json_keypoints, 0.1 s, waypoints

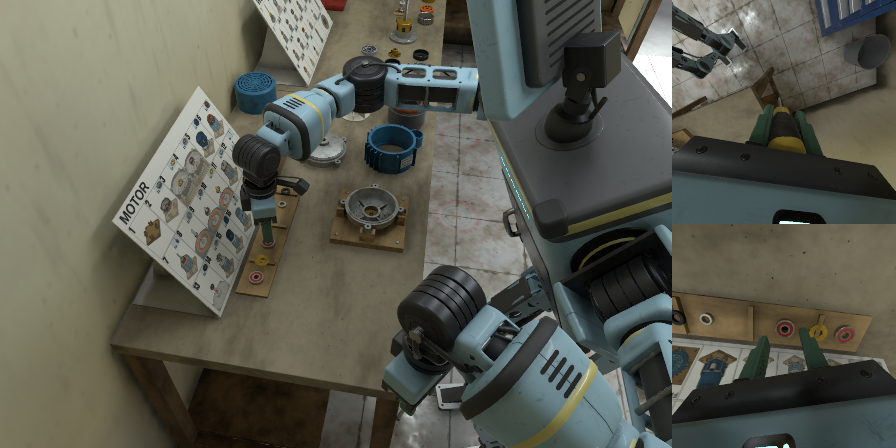R 612 -142 59, 0 0 -100, -8 100 0, 42. L 393 351 257, 0 0 -100, 77 64 0, 29. Base. Camera 532 641 927, -6 -67 -74, -100 9 1
{"right": {"points": [612.4, -142.2, 179.5, 614.6, -173.0, 59.5, 609.3, -111.6, 59.5]}, "left": {"points": [393.5, 350.8, 376.7, 412.1, 366.7, 256.7, 374.3, 334.9, 256.7]}, "base": [0.0, 0.0, 0.000]}

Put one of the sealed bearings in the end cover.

{"right": {"points": [613.1, -142.8, 169.5, 615.5, -176.0, 49.5, 610.2, -109.6, 49.5]}, "left": {"points": [393.9, 350.5, 377.2, 401.0, 357.0, 257.2, 385.6, 344.1, 257.3]}, "base": [-0.3, 0.1, 0.001]}
